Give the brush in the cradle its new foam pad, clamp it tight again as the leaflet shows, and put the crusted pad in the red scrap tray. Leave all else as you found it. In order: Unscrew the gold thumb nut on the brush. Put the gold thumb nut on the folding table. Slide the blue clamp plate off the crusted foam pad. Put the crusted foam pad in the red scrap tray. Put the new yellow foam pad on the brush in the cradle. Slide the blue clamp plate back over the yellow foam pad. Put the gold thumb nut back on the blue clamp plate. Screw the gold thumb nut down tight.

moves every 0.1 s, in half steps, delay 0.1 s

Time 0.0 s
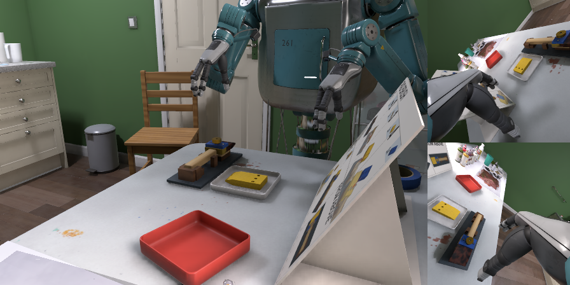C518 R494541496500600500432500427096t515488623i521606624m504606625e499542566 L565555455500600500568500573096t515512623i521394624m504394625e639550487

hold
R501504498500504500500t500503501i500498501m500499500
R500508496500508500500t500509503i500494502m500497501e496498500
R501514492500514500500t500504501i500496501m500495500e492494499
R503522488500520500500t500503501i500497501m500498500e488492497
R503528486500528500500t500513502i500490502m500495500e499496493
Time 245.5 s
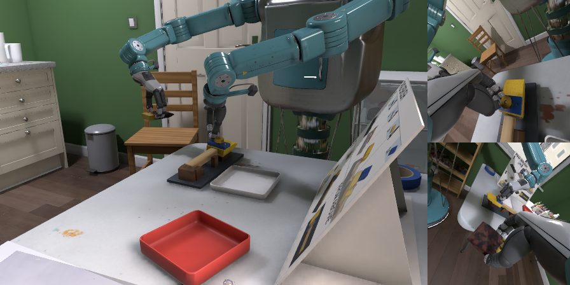C518 R445565527500600500560500420051t516512624i521578625m504578624e460499605 L495573484499600501522501402000t507452618i521441625m504442624e564505469

Li500501500m500501500
Li500501500
hold
Lt508512505
L506512490
L506510492
L505510493
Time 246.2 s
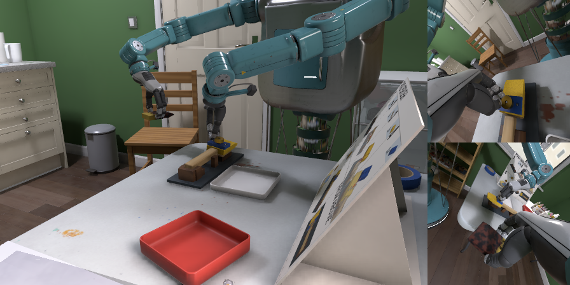C518 R445565527500600500560500420051t516512624i521578625m504578624e460499605 L495573484499600501520501402000t507452619i521441625m504441625e563505470

L502508496
L501506498
Rt500520497 L500502500t507513504i500499500m500499500
L497500501498496499500t507514504i500498500m500498500
L496498500t508515504
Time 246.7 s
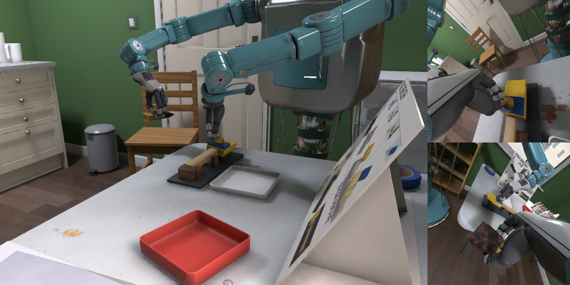C518 R445565527500600500560500420051t516512624i521578625m504578624e460499605 L494572485500600501520501402000t510456621i521442625m504442625e562505471

L496494498498496499500t508515504
L500490496498494499500t508514504
L502490494t508513503i500499500
L504492495501494498500t507509502
L503488497501492498500
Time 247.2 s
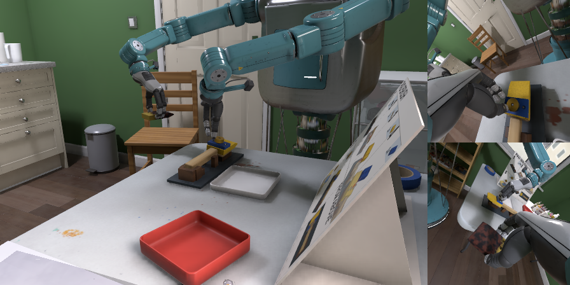C518 R445565527500600500560500420051t515512624i521578625m504578624e460499605 L493570486499600500523500403015t514470625i521440625m504440625e563504470

L501486498t500498500
L499486497500494500500t496493499m500499500
L500488500500494500500t495492498
L500486500500494500500
L502486501500494500500
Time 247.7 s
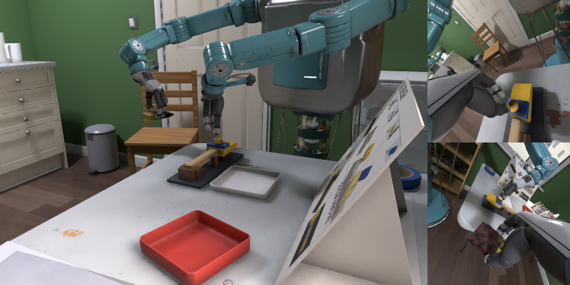C518 R445565527500600500560500420051t515512624i521578625m504578624e460499605 L493567485500600500528500404015t517470625i521439625m504439625e565503466

L500486500
L500490500500496500500
L499490502500496500500
hold
L500496500
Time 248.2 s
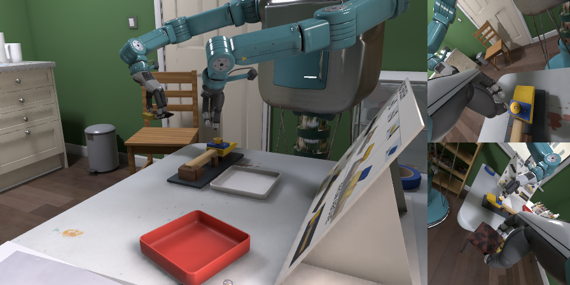C518 R445565527500600500560500420051t515512624i521578625m504578624e460499605 L493564486500600500532500405013t515467624i521439625m504439625e567501464

hold
hold
hold
L503500499500494500500t500501500i500499500m500499500
L503500497500488500500t500503500i500497500m500497500
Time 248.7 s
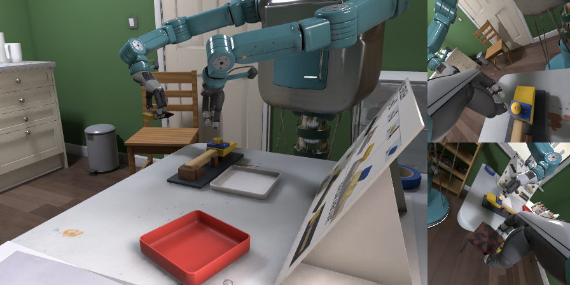C518 R446565527500600500560500420051t515512624i521578625m504578624e460499605 L493563486500600500533500406013t515467624i521439625m504439625e567501463

L506500496500482500500e521494476
L506500496500478500500t500503500i500497500m500497500
L507502494500472500500t500504500i500496500m500497500
L507506492502468501500
L507506494502468501500t500505500i500496500m500496500
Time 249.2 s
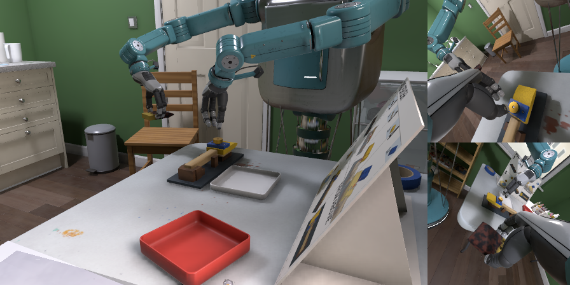C518 R446565527500600500560500420051t515512624i521578625m504578624e460499605 L495564485500600500549500413020t515471624i521435625m504435625e572500458

L509508495500468500500t500503500
L506508496500466500500t500505500i500495500m500495500e522486479
L504508495500466500500t500502500i500497500m500497500
L504508495500466500500t500505500i500495500m500495500
L505510498500468500500t500503500i500498500m500498500
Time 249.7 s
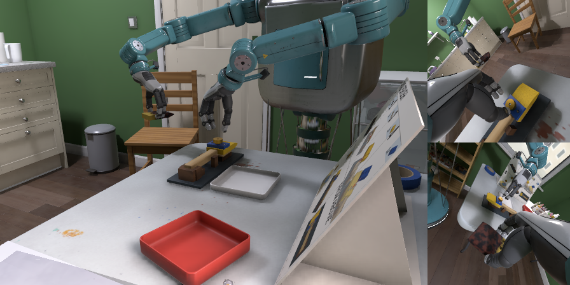C518 R446565527500600500560500420051t515512624i521578625m504578624e460499605 L496565483500600500572500431032t515477624i521429625m504430625e579498452

L503510499500468500500t500506500i500495500m500495500
L502510501500470500500
L502514501500476500500e499484497
L502518501502484501500e498492499
L499520502502490501500
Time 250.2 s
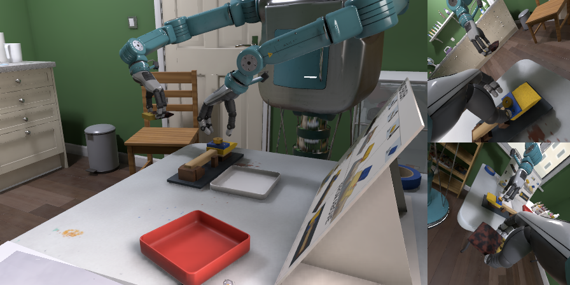C518 R446565527500600500560500420051t515512624i521578625m504578624e460499605 L497568483500600500588500453043t515482624i521424625m504424625e581494449

L498520499500492500500
L498520499
L500516500
L500512500
L500508500
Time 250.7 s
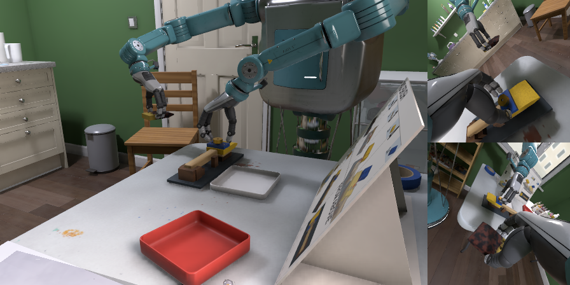C518 R446565527500600500560500420051t515512624i521578625m504578624e460499605 L497574483500600500591500458044t515483624i521424625m504424625e580495450

hold
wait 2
Lt501494500i500505500m500506500
Lt501488500i500511500m500511500
Lt500488500i500511500m500512500
Lt500495500i500505500m500504500
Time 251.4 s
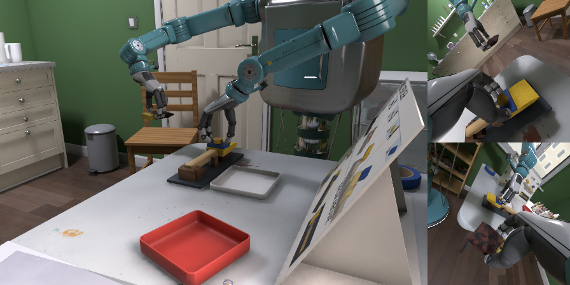C518 R445565527500600500560500420051t515512624i521578625m504578624e460499605 L497574483500600500591500458039t515480624i521426625m504426625e580496451

Lt500495499i500504499m500502499
Lt501495499
Lt501492498i499507498m500503499
Lm500503499
Lt500492498i499508498m500504499
Lt501492498i500509498
Lt501491497i500510498
Lt501489497m500504499
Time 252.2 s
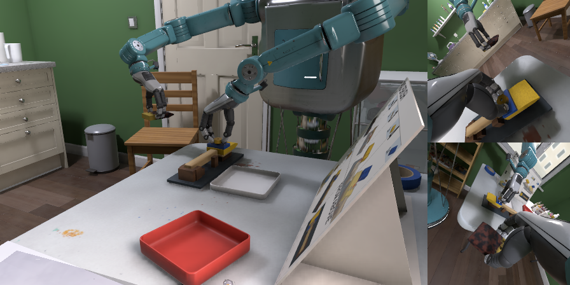C518 R445565527500600500560500420051t515512624i521578625m504578624e460499605 L497574483500600500591500458019t515469623i521434625m504436625e580496451

Lt501488497i499511497
Lt501487497m500505499
L500500500500504500500t501486496i499512497
L500500500500508500500
L500500500500512500500t502484495i500514496m501505498
L500500500500514500500
L500500500500518500500t501482494i500515495m501505498
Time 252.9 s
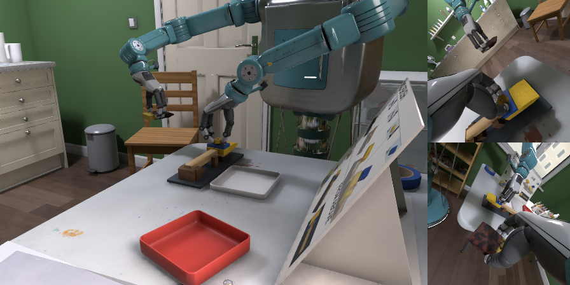C518 R446565527500600500560500420051t515512624i521578625m504578624e460499605 L497574483500600500589500454018t516469624i521434625m504437625e580497451

L500500500500522500500
L500500500500524500500t500480493i499516495m500505498
L499500502500524500500t499479492i499517494m500505498
L500500500500522500500
L502500501500518500500t497477491i499519494
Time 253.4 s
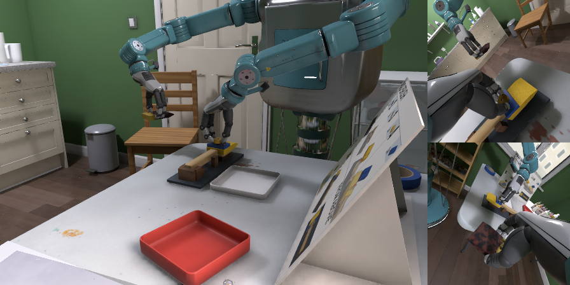C518 R445565527500600500560500420051t515512624i521578625m504578624e460499605 L496574483500600500579500438018t519469624i521434625m504438624e580502452

L501500503500514500500
L501500503500512500500t496476491i499521493m500505498
hold
Lt496474489i500522492m501506497
Lt495475490m501505498
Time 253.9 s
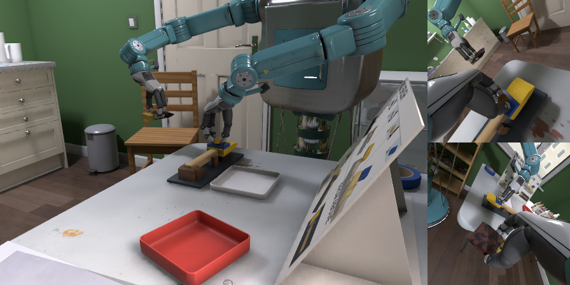C518 R445565527500600500560500420051t515512624i521578625m504578624e460499605 L496574483499600500571501430017t519468624i519433626m503439624e579504454

Lt494477491i501521493
hold
Lt496488496i501511497m500502499
Lt500499500i499500500m500500499
Lt500501500i499499500m500499500
Lt500501500i499498500m500498500
Lt499502500i499498500m500498500
Lt499502500i499498500m500497500
Lt498510500i500493500m501489501
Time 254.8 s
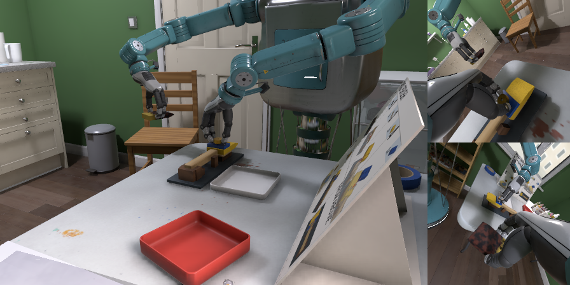C518 R445565527500600500560500420051t515512624i521578625m504578624e460499605 L497574483500600500571500430022t520471624i520430626m503437624e579504454

Lt497514500i501490499m501482500
Lt497512500i502493499m501485500
Lt497506500i501497500m500493500
Lt498502500i501500500m500500501
hold
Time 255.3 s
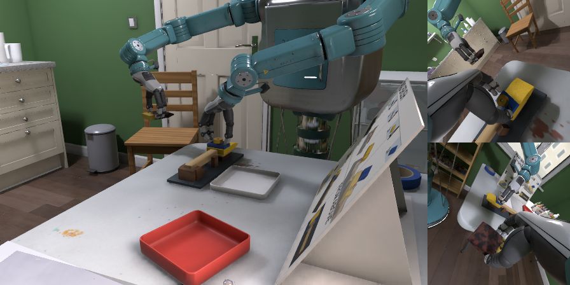C518 R446565527500600500560500420051t515512624i521578625m504578624e460499605 L497574483500600500571501429048t517484624i521421625m504420625e579504454

L500496500t499501500
L500490500
L500482500t500501500i500499500m500499499
L501474498t500501500
L501468498500498500500t500502500i500498500m500498500e502472490
L503464499500494500500
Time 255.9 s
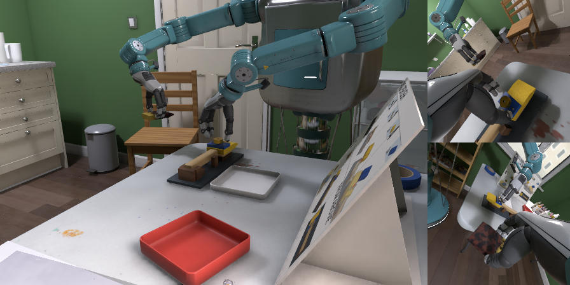C518 R445565527500600500560500420051t515512624i521578625m504578624e460499605 L497571483500600500571501430049t515485624i521421625m504421625e579502453

L509462499500490500500t500502500i500498500m500498500
L516464498501486498500m500499500
L521468496501484498500t500502500i500498500m500499500
L526474494500484500500
L526480495500488500500m500499500
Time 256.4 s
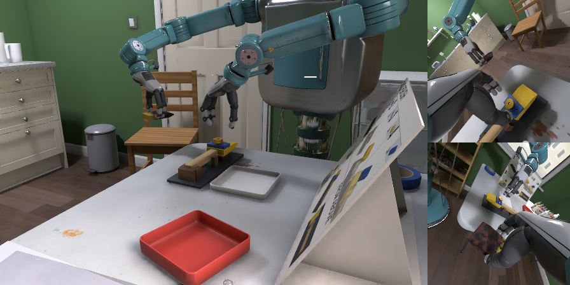C518 R446565527500600500560500420051t515512624i521578625m504578624e460499605 L500562482500600500578500437054t515487624i521419625m504419625e583493448

L519486495500490500500
Rm500493499 L512490498
hold
L502500501
hold
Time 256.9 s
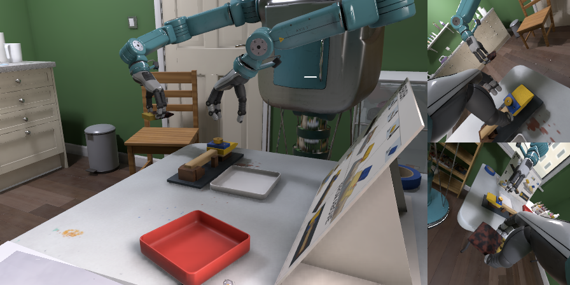C518 R446565527500600500560500420051t515512624i521578625m504578625e460499605 L504558481500600500582500443055t515488624i521418625m504418625e588489445

hold
hold
L500500504
L505502515503502499500
L511504532507506499500e502518501
L515504547509510499500e506534502
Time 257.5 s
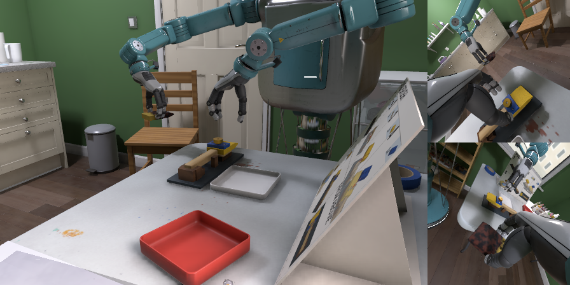C518 R445565527500600500560500420051t515512624i521578625m504578625e460499605 L505558484500600501581501442055t515488624i521418625m504418625e587489445

L520502558511512500500e509546504
L525500566513514501500e512556507
L529496572514516502500e518566509
L531490571514514502500e523572514
L534484564514512503500e527578518
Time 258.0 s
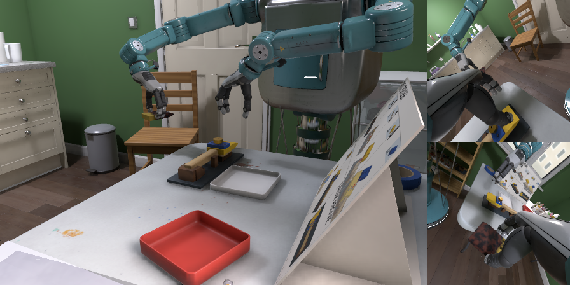C518 R446565527500600500560500420051t515512624i521578625m504578625e460499605 L511558501500599512574508433055t515488624i521418625m504418625e590501446

L536480554512510507500e536582523
L537478541511506509500e542584528
L538478524509502510500e549582533
L538480507507496509500e556580538
L541484489503490508500e562576545
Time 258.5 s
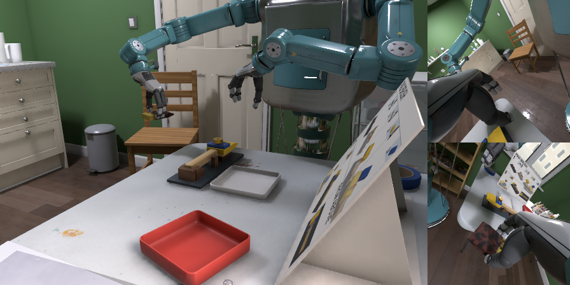C518 R445565527500600500560500420051t515512624i521578625m504578625e460499605 L520553512494597522569520430056t515488624i521418625m504418625e600522453

L545490475500484506500e566570549
L548498461497480503500e568562550
L553506450494476500500e569554552
L559512444491472496500e571544553
L565516442488470493500e569536552
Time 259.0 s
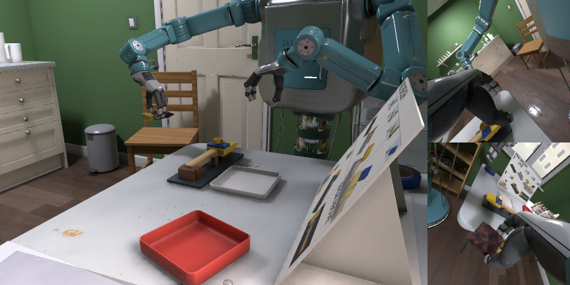C518 R445565527500600500560500420051t515512624i521578625m504578625e460499605 L532552502487597518579521443056t515488624i521418625m504418625e617540465

L568520444487470488500e565528548
L567520447488472487500e559520546
L567518452488474487500e552514541
L562516459488478487500e547510534
L554514468490482487500e537506526
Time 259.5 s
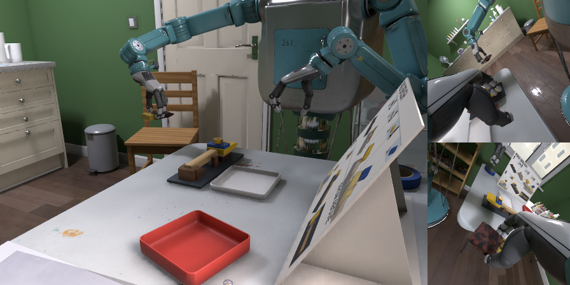C518 R445565527500600500560500420051t515512624i521578625m504578625e460499605 L549556489492599507592510462056t515489624i521418625m504418625e634547478

L542510476493486491500e528502520
L530508484494490493500e520502515
Rt502520497 L516504492496494494500e510500508
L506500496e501500503
hold
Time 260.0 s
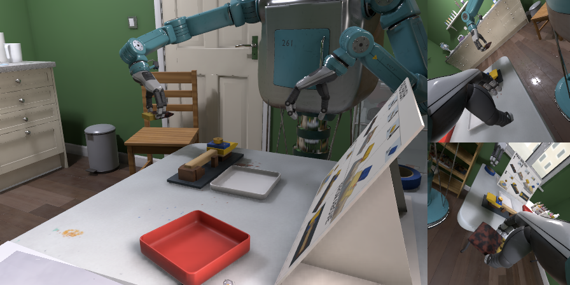C518 R446565527500600500560500420051t515512624i521578625m504578625e460499605 L559558483500600500596500473056t515489624i521418625m504418625e642547483

hold
hold
B500500501
B501500507
B503500517
B505500528
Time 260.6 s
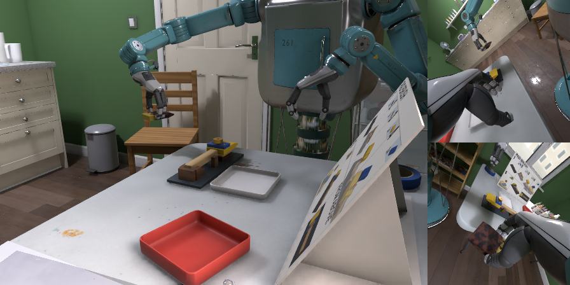C518 R446565525500600500561500421051t515512624i521578625m504578625e460499604 L561558483500600500597500474056t515489624i521418625m504418625e642547484

B506500539
B508500549
B509501557
B511501564
B512501570
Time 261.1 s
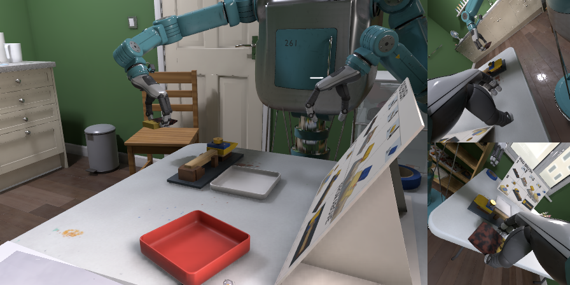C518 R451565501500600500573500431051t515512624i521578625m504578625e453499580 L571558477500600500599500489056t515489624i521418625m504418625e652547490

B512501575
B512501578
B512501578
B512501577
B512501574
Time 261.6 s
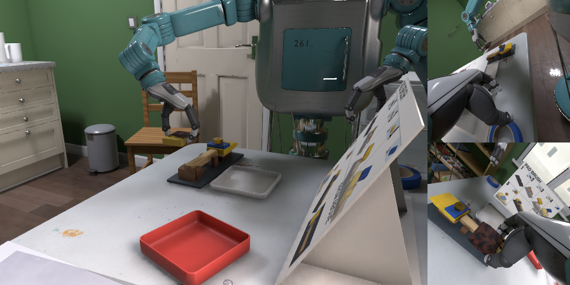C518 R474565456500600500590500457051t515512624i521578625m504578625e451499536 L596558469500600500598500520056t515489624i521418625m504418625e667547506

B512500570
B511500564
L500500500500500500500 B509500557
B507501549
B506501539
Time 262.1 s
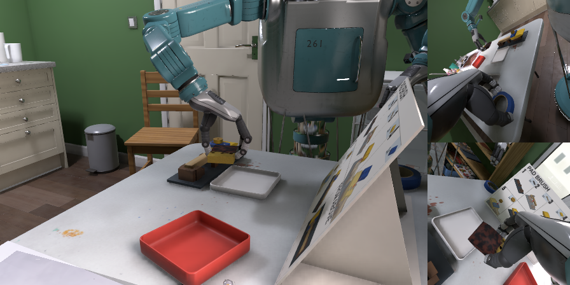C518 R501565426500600500598500480051t515512624i521578625m504578625e460499497 L616558469500600500590500544056t515489624i521418625m504418625e676547523

B505500528
B503500517
L497500501
hold
hold
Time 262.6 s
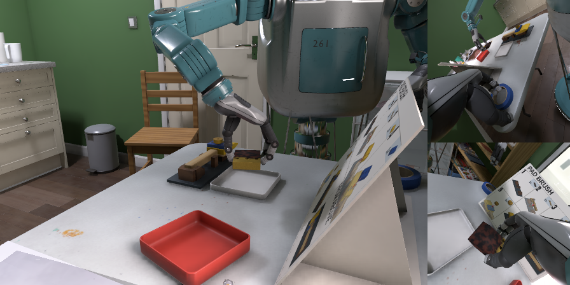C518 R511565419500600500599500488051t515512624i521578625m504578625e465499483 L622558470500600500586500550056t515489624i521418625m504418625e679547530

hold
hold
hold
R496500494500504500500
R492500488500510500500
R489502480500518500500
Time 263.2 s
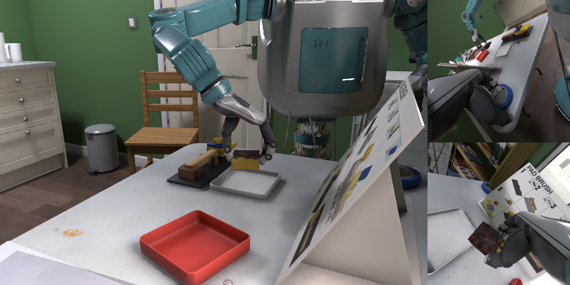C518 R510565418500600500599500486051t515512624i521578625m504578625e465499484 L622558470500600500586500550056t515489624i521418625m504418625e679547530

R482502475500524500500
R478502469500528500500
R475502466500532500500
R476504464500534500500
R478504465500534500500
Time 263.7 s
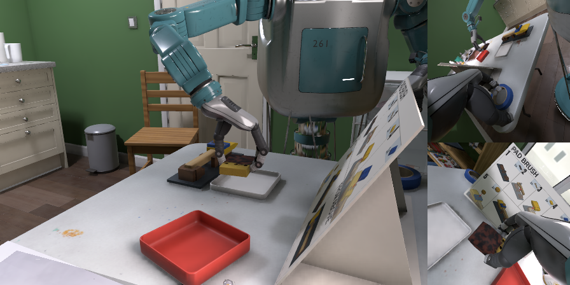C518 R505566411500600500593500463051t515512624i521578625m504578625e466500483 L622558470500600500586500550056t515489624i521418625m504418625e679547530

R478502465498534499500
R476502464497534501500
R476502464499536502500
R478502465500536500500
R477504467500534500500
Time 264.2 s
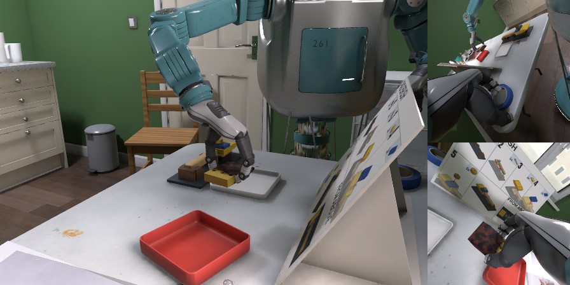C518 R499566402500600500576500435051t515512624i521578625m504578625e466500482 L622558470500600500586500550056t515489624i521418625m504418625e679547530

R476504469500534500500e505492489
R475504466499534502500
R476504464497534501500
R476506464500534500500
R476504464500534500500
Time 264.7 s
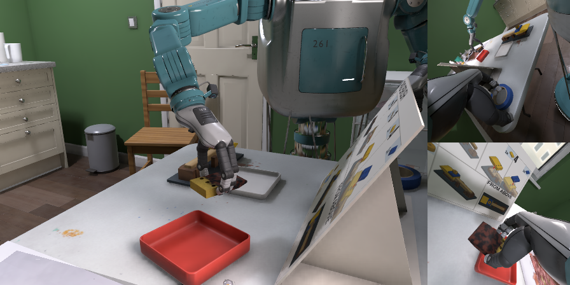C518 R493567393500600500553500415051t515512624i521578625m504578625e468499480 L622558470500600500586500550056t515489624i521418625m504418625e679547530

R477506462500534500500
R478508463499534502500
R478508463499534502500
R479508468500534500500
R482510471498534499500
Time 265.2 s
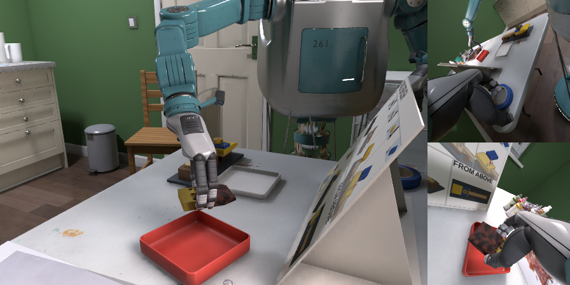C518 R487569383500600500525500403051t516512624i521578625m504578625e474499474 L622558470500600500586500550056t515489624i521418625m504418625e679547529

R485514474497534501500
R487524479499530502500
R490530483500524500500
R491534490500516500500
R493530495499510502500
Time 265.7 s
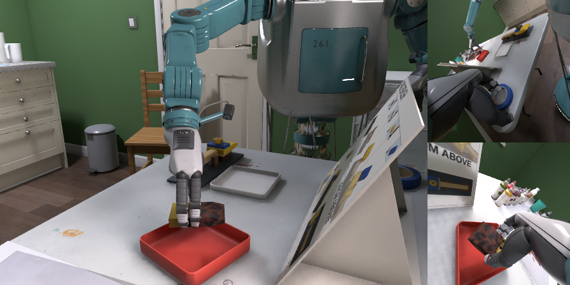C518 R484574378501600500500500400051t516512624i521578625m504578625e480501470 L622558470500600500586500550056t515489624i521418625m504418625e679547529

R496518498499506502500
hold
hold
hold
R501502498
R501506498
